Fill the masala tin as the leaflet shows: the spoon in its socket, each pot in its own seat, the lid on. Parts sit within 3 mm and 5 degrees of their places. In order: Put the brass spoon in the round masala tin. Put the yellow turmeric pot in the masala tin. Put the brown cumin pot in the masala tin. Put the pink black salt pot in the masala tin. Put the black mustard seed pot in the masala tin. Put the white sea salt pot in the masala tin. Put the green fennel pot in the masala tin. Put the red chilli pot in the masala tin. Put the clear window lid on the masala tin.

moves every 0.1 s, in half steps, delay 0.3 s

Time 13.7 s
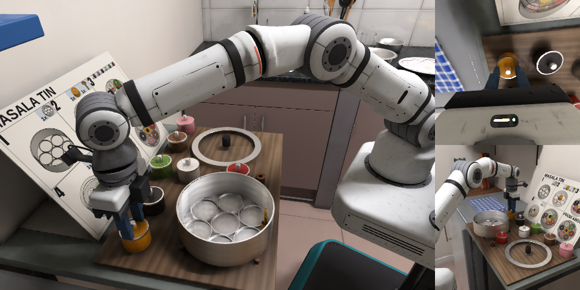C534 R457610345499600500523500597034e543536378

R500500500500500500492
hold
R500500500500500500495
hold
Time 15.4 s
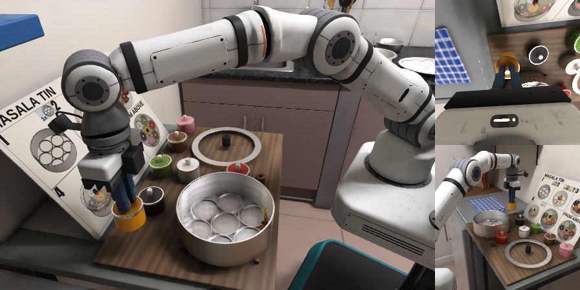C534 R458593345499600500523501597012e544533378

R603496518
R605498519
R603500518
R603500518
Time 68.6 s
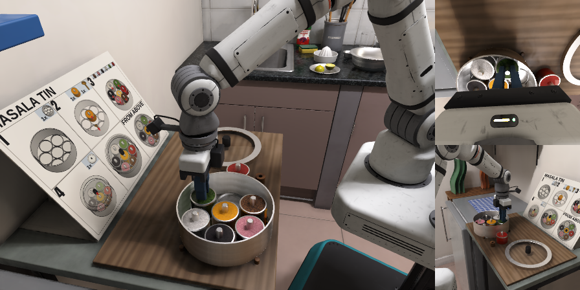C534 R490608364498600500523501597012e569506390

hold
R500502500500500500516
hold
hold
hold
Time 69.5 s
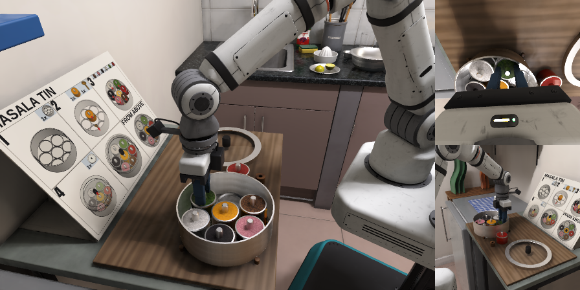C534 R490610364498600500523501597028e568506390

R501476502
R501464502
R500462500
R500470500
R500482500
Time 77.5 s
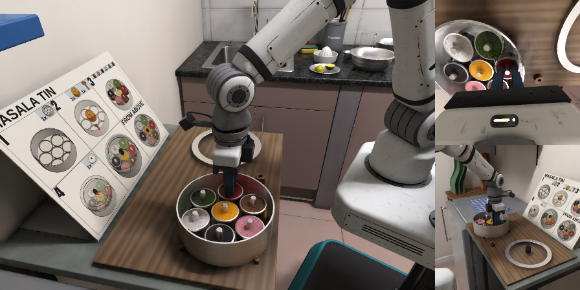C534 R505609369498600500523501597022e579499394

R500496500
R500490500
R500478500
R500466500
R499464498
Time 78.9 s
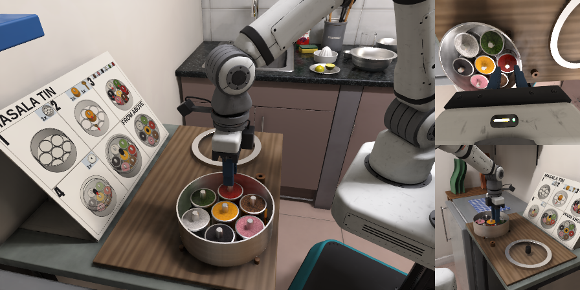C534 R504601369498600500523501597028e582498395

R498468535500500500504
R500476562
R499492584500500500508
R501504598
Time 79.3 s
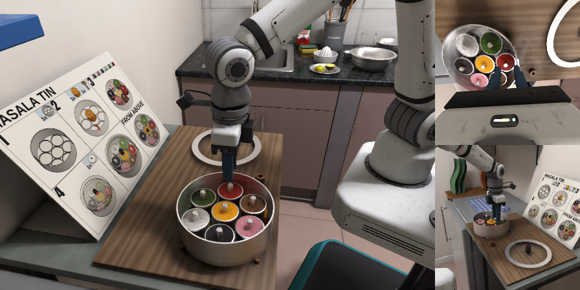C534 R504598371498600500523500597028e584497396

R502506602500500500503
R501504604
R501504604502500499503
R499504602
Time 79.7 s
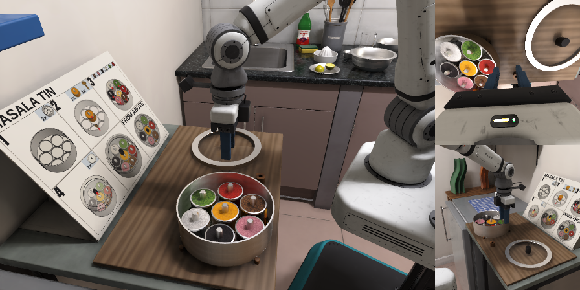C534 R504596388499600499523501597039e586496401

R501504604502500499503
R502514600
R503528591
R502548561
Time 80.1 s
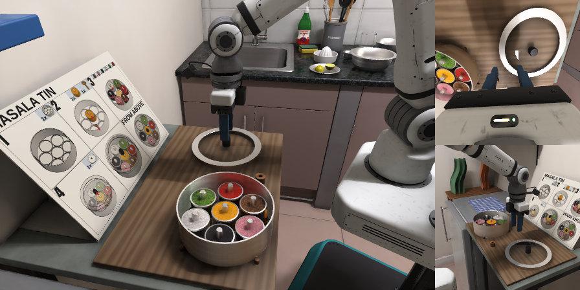C534 R504597409499600499523501597045e587495408

R500560534
R499562511
R500554503
R502540499
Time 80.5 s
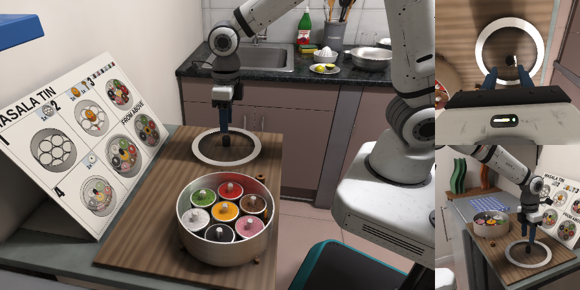C534 R504604424499600499523501597045e584496413

R502528499
R500520500
R500518500
hold
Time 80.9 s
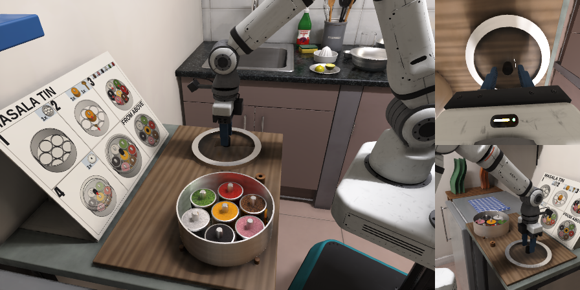C534 R504614425499600500523500597045e578499414

R500504497
hold
R500500500500500500460
R500498500500500500460
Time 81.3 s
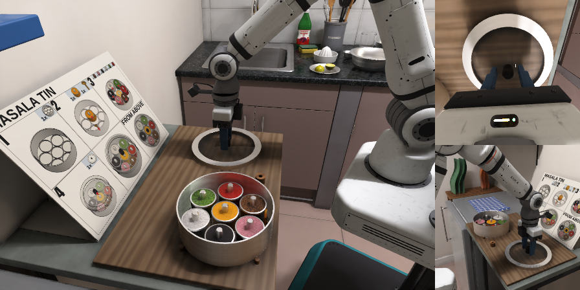C534 R503617425499600500523500597045e576500415

R500498500500500500460
R500500500500500500463
hold
hold
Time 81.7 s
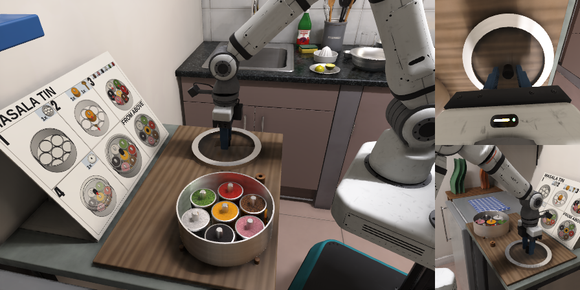C534 R503617425499600500523500597033e576500415

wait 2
R501494502
R501486502
R501470502
R500456500
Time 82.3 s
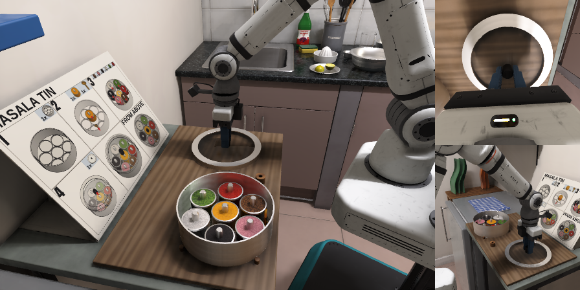C534 R504617425499600500523500597023e576500415

R499438498
R499428498
R501420494
R500418484
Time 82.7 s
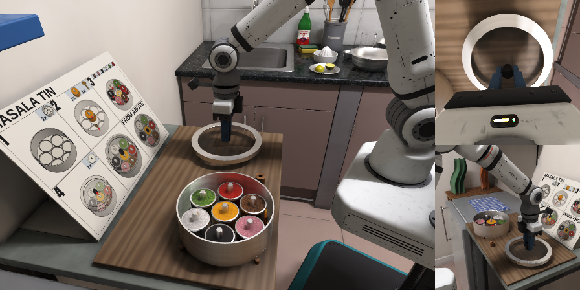C534 R504610425499600500523500597023e579498414

R499430462
R496450436
R495476419
R493490410
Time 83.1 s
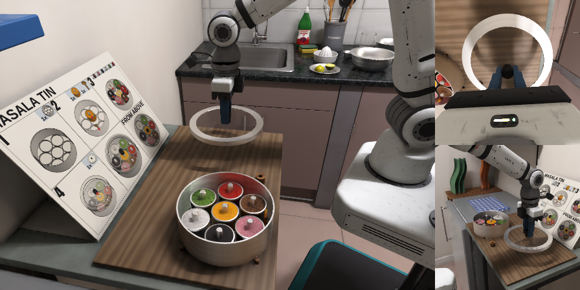C534 R504595423499600500523500597023e586495413

R496500407
R496502407
R496500407498500501500
R497496409
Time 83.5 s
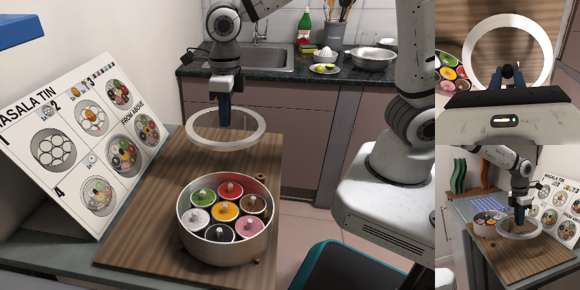C534 R503590407499600500523500597023e589494409

R497494409
R498494410
R497498409
R497498409
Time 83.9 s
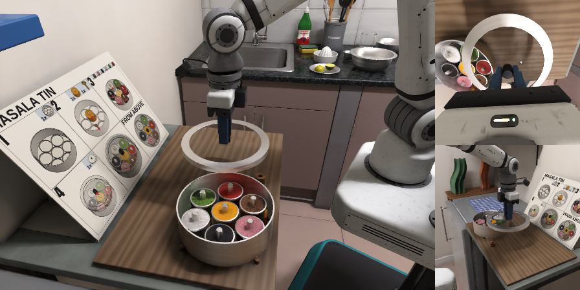C534 R502590388499600500523500597023e588495403

R497498409
R495498413
R496502423
R496510436
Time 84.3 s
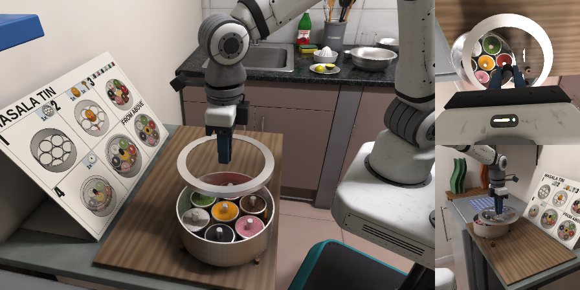C534 R502590370499600500523500597023e585496397

R499522459
R499530480
R502528496
R501520502
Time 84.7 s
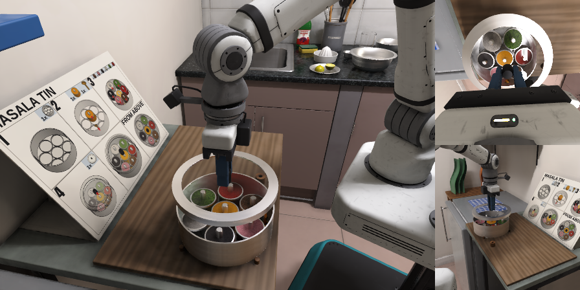C534 R501591355499600500523500597023e582499391

R501516502
R498512501
hold
hold
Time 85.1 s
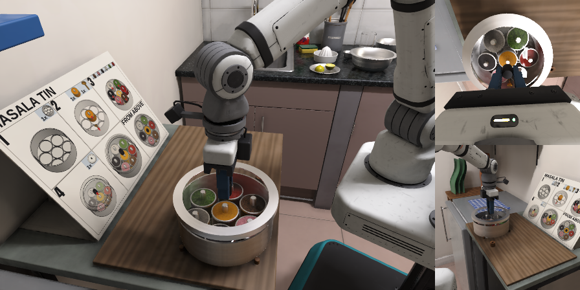C534 R502597354499600500523501597023e580500389

R500498500
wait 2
R500502500
R500506500
R500510500
R501510502
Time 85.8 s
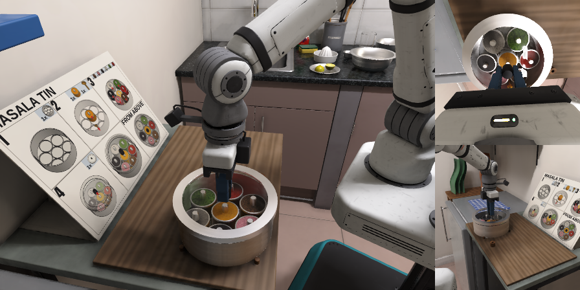C534 R501598354499600500523501597023e579501389

R501510502
R500508500
R500508500
R500506500
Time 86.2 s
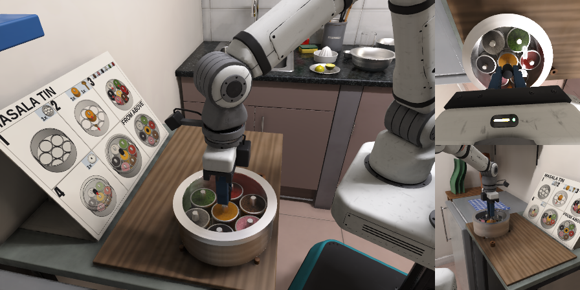C534 R501600354499600500523501597023e578501389

R500506500
R500506500
R502506499
R502508499
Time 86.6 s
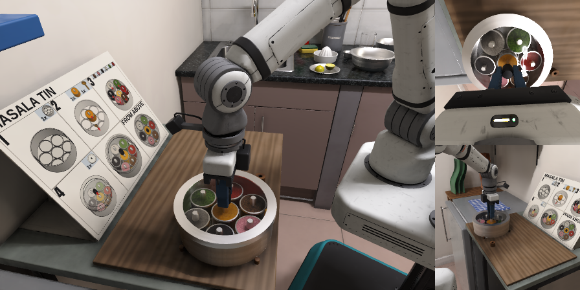C534 R501602354499600500523501597023e578501388

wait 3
R502504499
R502502499
R502498499
R502496499
R502494499
hold
hold
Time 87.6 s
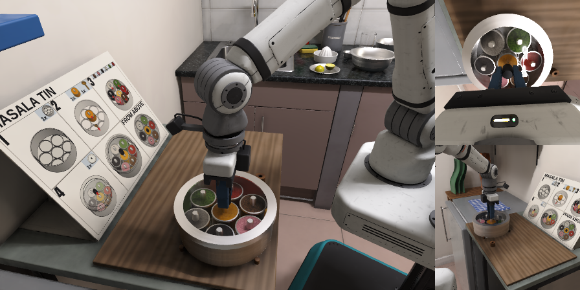C534 R501602354499600500523501597023e577501388

hold
R498500501
R498502501
R498504501
R500506500
R500506500
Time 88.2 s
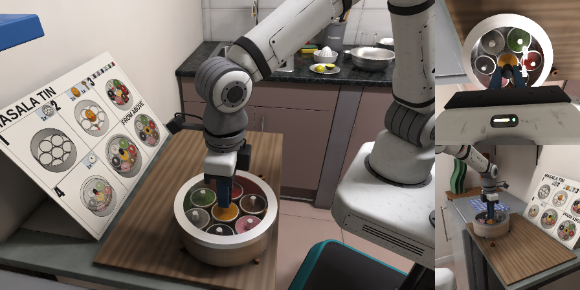C534 R502602354499600500523501597023e578501388

R500510500
R500512500
R501514502
R501516502
R500518500
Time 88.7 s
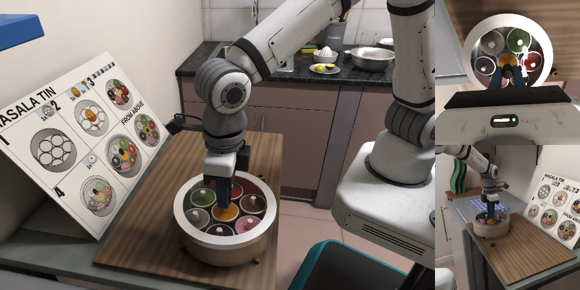C534 R501602354499600500523501597023e577502388

hold
hold
R501514502
R501510502
R501506502
R501502502502500499527
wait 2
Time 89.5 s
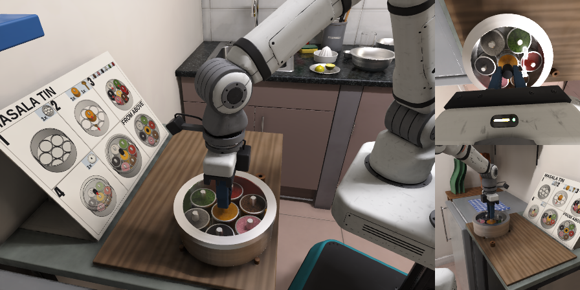C534 R501602354498600499523501597023e577501388

hold
hold
hold
R502498499500500500503
R500492500
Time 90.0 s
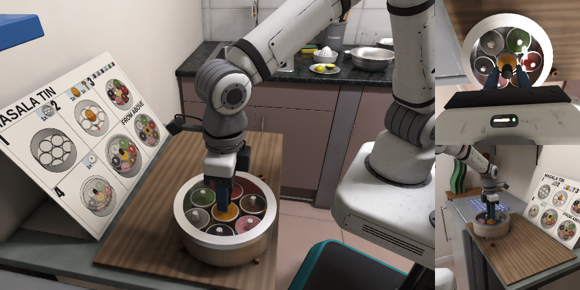C534 R501602354499600500523500597042e577502388

R500482500500500500509
R498466501
R500452500500500500512
R500436500
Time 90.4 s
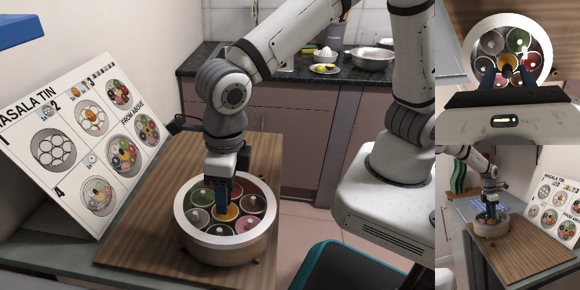C534 R502602354499600500523500597053e578501388

R501428502500500500515
R500424503
R498422501500500500516
R497422500
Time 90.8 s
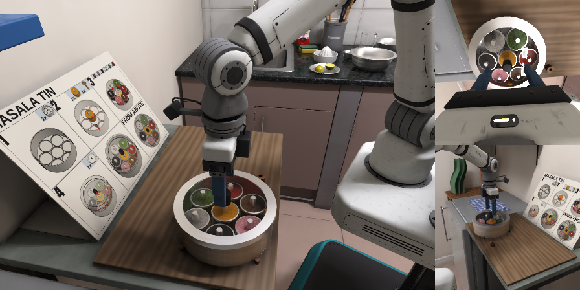C534 R501593354499600500523500597074e580500390

R499424498500500500513
R500432500
R500442500500500500503
R500458500
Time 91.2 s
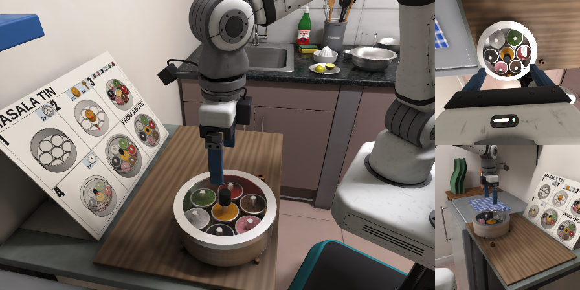C534 R501577354498600500523500597098e584498391

R500474500
R500488500
hold
hold
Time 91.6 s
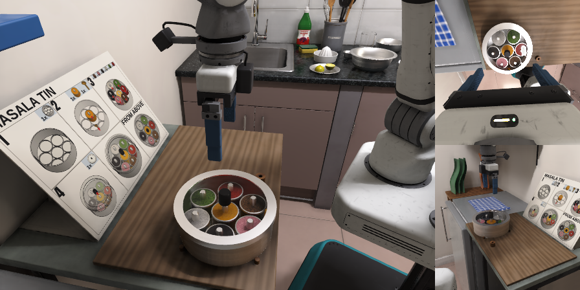C534 R501565354498600500523501597110e586497392

hold
hold
hold
hold
